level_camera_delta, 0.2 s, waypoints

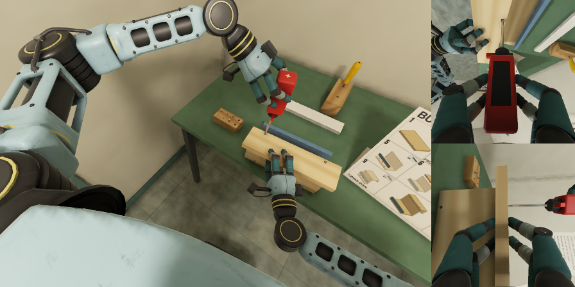R 182 501 289, 6 7 100, 4 -100 7, 11, tips 18 -14 130, 19 13 130, -19 14 130, -19 -12 131. L 161 323 364, 70 68 -22, 30 -1 95, 34, tips 18 23 129, 19 -28 131, -19 -28 130, -19 23 130. Base. Head 27 56. Camera 670, 0 83 55, 100 0 0

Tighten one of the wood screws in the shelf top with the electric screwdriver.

R500501501500500500489t500530482i500453455m500453459r500546455 L501508500500502501485t500465481i500554464m499553464r500450463 B500500500
